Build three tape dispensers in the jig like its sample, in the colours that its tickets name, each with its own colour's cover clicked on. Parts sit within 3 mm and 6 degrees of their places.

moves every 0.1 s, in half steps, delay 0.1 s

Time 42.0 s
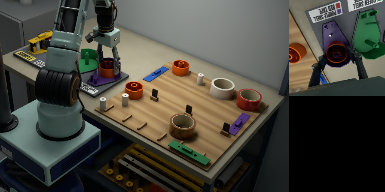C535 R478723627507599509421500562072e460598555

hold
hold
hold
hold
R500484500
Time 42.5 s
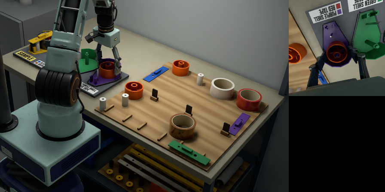C535 R478723626507599509421500562085e460597555

R501466498
R507436490
R519418478500500500503
R544430450
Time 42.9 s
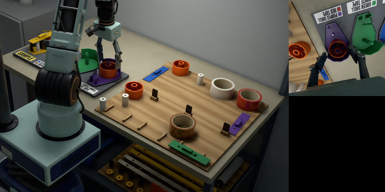C535 R479713625507599509421500562084e459594551

R565458421498500501506
R579484405
R581502404
R575520412
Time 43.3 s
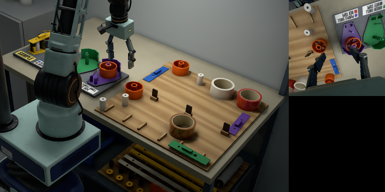C535 R493705608507599509421500561091e462586536

R564530424
R542534451
R522530475500500500505
R506518492
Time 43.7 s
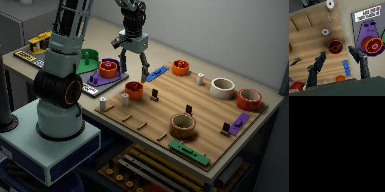C535 R505712594506599509421499561092e466585531

hold
R500500500498500499497
hold
hold
